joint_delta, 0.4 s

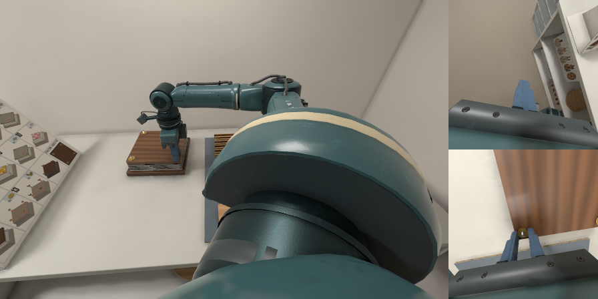R joints 55 75 -61 94 81 -86 -13, 427 -455 76, 0 0 -100, 50 -87 0, 21. L joints 96 67 -88 128 -103 84 62, 428 252 203, 37 -1 -93, -1 -100 1, 0. Torso joints 360. Base. Head -64 40. Camera 66 -76 517, 33 -69 -64, -90 -43 0

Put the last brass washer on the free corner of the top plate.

R496501498506498504505493 L500499500500500500500500 B500500500
